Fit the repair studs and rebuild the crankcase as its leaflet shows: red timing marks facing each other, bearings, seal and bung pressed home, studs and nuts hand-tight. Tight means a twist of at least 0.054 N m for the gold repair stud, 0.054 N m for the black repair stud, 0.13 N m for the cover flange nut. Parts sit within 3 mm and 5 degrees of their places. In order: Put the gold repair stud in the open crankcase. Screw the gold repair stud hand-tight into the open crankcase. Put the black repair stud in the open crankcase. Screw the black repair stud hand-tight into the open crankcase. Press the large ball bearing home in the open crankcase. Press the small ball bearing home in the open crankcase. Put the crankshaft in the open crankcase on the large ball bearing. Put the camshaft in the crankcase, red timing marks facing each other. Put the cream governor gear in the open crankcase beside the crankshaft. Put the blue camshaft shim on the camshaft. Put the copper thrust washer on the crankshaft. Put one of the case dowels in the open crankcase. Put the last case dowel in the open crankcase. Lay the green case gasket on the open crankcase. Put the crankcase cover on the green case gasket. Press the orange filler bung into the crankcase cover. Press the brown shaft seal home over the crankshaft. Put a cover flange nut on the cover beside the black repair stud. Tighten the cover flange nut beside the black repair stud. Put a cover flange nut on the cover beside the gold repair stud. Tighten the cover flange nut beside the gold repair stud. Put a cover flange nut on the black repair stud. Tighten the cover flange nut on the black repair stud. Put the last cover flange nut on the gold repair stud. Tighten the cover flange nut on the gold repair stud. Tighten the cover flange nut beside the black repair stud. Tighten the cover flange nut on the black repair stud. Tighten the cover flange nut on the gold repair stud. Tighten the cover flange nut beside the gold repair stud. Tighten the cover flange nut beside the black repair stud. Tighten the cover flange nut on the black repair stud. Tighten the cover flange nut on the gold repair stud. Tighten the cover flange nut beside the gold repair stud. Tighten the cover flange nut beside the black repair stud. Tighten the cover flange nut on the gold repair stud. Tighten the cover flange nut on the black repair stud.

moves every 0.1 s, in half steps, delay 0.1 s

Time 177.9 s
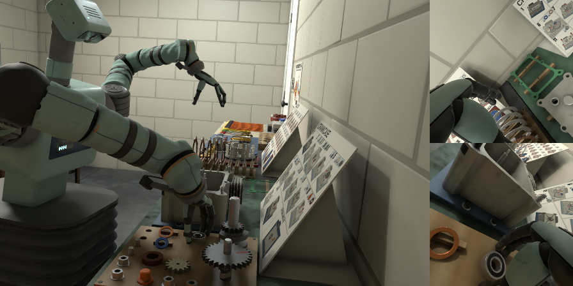C510 R498584446500600500552500586046t513510604i520568605m505568605e432509389 L496524589500600500401500511081t513510603i518411604m503410605e411496630

Rt500504500i500495500m500495500
Rt500504500i500495500m500495500
Ri500495500m500495500
Rt500503500i500495500m500495500
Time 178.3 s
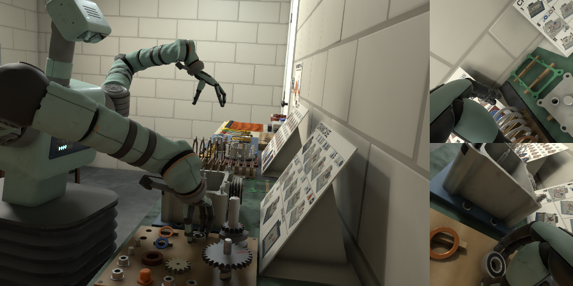C510 R498584446499600500552500586034t513515604i520562605m505562605e433509389 L496524589500600500401500511081t513510603i518411604m503410605e411496630

Rt500499500i500495500m501500500
Rt500504500i500499500m500499500
Rt501513498i499496499m500495498
Rt501520495i499493498m499491497
